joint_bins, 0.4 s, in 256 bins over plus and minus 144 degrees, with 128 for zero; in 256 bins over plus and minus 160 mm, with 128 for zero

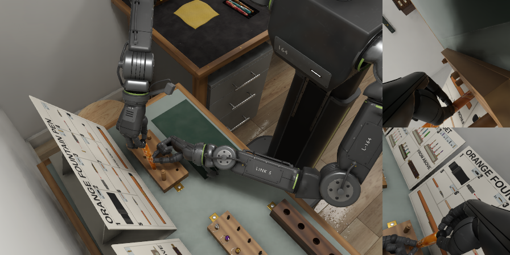R joints 109 37 -120 93 94 -41 30, 580 -114 173, -13 4 -99, 88 47 -9, 8, tips 12 29 104, 20 50 105, 5 50 105, -8 34 51, -17 33 46. L joints 37 18 -68 90 -17 -11 -27, 556 -102 69, 96 -25 -14, 26 97 0, 0, tips 13 -35 103, 14 -47 105, 5 -37 58, -8 -34 52, -18 -34 47. Torso joints 749. Base. Camera 791 344 917, -37 -45 -81, -78 63 0

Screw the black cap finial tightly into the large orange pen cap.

128 126 128 129 123 120 145 30 127 118 131 129 133 129 128 133 130 128 128 129 128 128 129 128 128 128 128 128 128 128 0 128 128 128 128 128 128 128 128 128 128 128 128 128 128 128 127 128 128 128
